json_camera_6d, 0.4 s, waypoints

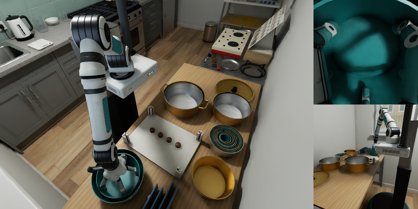R -177 343 756, 4 67 74, 73 -52 44, 146, tips 0 -81 146, 77 -25 146, 48 65 146, -47 65 146, -76 -25 146. Base. Camera 835, -3 -67 -74
{"arm": {"position": [-0.177, 0.343, 0.756], "rotation": [-0.681, -0.524, 0.512, 0.732, -0.521, 0.440], "gripper": 0.146, "thumb": [0.000, -0.081, 0.146], "index": [0.077, -0.025, 0.146], "middle": [0.048, 0.065, 0.146], "ring": [-0.047, 0.065, 0.146], "little": [-0.076, -0.025, 0.146]}, "base": [0.000, 0.000, 0.000]}

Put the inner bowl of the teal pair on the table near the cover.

{"arm": {"position": [-0.177, 0.344, 0.756], "rotation": [-0.688, -0.520, 0.506, 0.725, -0.527, 0.444], "gripper": 0.158, "thumb": [0.000, -0.119, 0.125], "index": [0.116, -0.038, 0.125], "middle": [0.072, 0.099, 0.125], "ring": [-0.071, 0.099, 0.125], "little": [-0.116, -0.038, 0.125]}, "base": [0.000, 0.000, 0.000]}
